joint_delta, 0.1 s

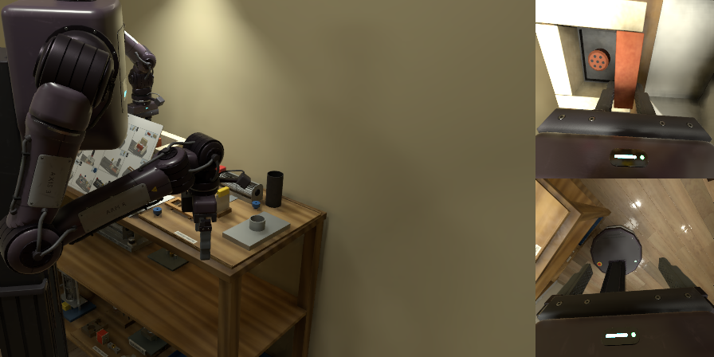R joints -22 8 -24 133 -5 -109 30, 288 -106 187, 0 0 -100, 0 -100 0, 110. L joints 65 107 -110 76 -48 17 14, 153 702 145, 0 1 -100, -77 -64 0, 32. Torso joints 930. Base. Camera 193 -1067 776, 22 89 -41, 98 -21 6

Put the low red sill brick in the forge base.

R499500500501500500500500 L500494487496513504505469 B500500500
